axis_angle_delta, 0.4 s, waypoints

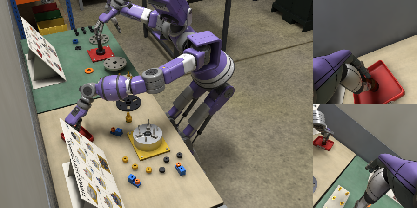R 422 -156 331, 0 0 -100, 100 0 0, 96, tips 15 -12 123, 21 106 124, 4 106 125, -13 107 122. L 740 185 61, 1 0 -100, -96 -29 -1, 9, tips 15 -34 125, 24 -57 126, 6 -59 125, -11 -43 55. Base. Camera 888 1447 1211, -32 -70 -64, -90 43 -2

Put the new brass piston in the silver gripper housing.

right position: 0.0 0.0 0.0
left position: 0.0 0.0 0.0; gripper: 3.7; thumb: 0.0 1.3 0.0; index: -0.1 -1.6 0.0; middle: 0.0 -1.4 0.0; ring: 0.1 0.2 0.6
base: 0.0 0.0 0.0
